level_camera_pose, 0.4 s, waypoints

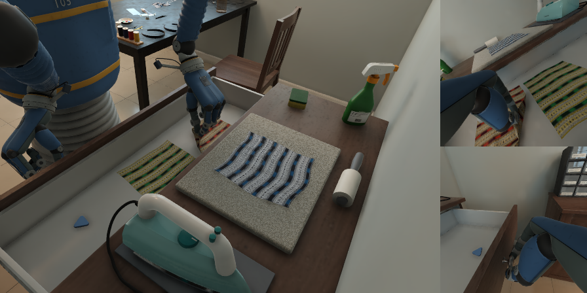R -456 682 586, 42 85 -32, -59 -1 -81, 15, tips 24 39 199, 30 87 200, 11 72 101, -19 69 90. L -23 675 874, -5 99 -11, -75 4 66, 0, tips 27 -64 196, 31 -87 198, 11 -72 101, -19 -69 90. Camera 730, 5 65 76, 100 -8 0
R386671397542585468441499419015t500500500i500500500m500500500r500500500 L494669468495599489425504566000t500500500i500500500m500500500r500500500

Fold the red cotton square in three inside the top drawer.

R386670397543585468442499419000t504524495i504479493m500500499r500501498 L499670481486597478424504565000t501491497i500507498
